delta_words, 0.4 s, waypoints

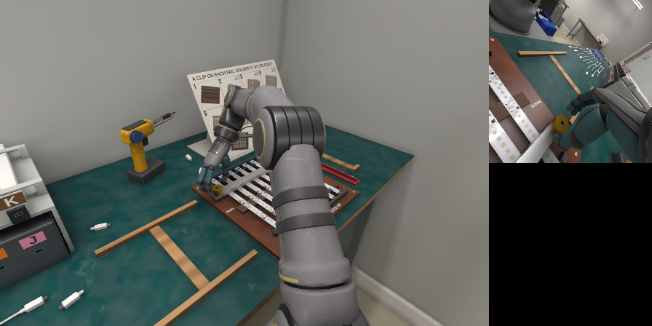R -63 400 550, 0 100 0, -61 0 -79, 46, tips 13 10 104, 18 69 105, 4 69 105. Base. Camera 450, 1 52 85, 100 -2 0

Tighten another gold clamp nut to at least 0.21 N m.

R down 4 near 1 ccw 1 open 1t500500500i500500500m500500500
